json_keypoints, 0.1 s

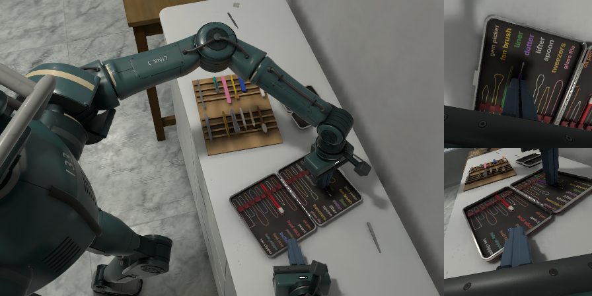R 536 99 818, -19 90 -39, 98 21 1, 0. L 600 278 813, 9 -10 -99, -75 -67 -1, 1. Base. Camera 422 -244 1747, -8 52 -85, 99 16 1
{"right": {"points": [558.7, -8.5, 864.9, 526.4, 97.4, 817.6, 546.0, 101.6, 817.8]}, "left": {"points": [589.3, 289.1, 931.6, 592.5, 270.3, 812.6, 608.5, 284.7, 812.7]}, "base": [0.0, 0.0, 0.000]}

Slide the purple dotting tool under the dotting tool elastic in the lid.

{"right": {"points": [558.2, -8.2, 860.6, 525.5, 97.0, 812.0, 545.3, 101.2, 812.1]}, "left": {"points": [607.1, 267.5, 931.7, 609.7, 249.7, 812.6, 624.9, 263.0, 812.7]}}
